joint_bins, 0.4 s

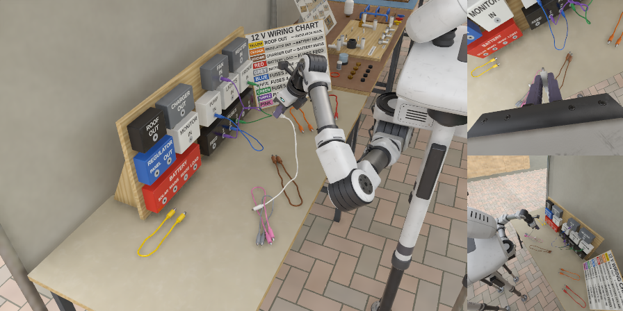R joints -88 93 45 133 73 95 145, 580 93 330, 48 -13 -87, -26 -97 0, 12. Torso joints 659. Base. Camera 145 1166 1051, 39 -69 -61, -88 -46 -4

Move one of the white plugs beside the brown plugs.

132 126 133 131 128 127 131 0 128 128 128 128
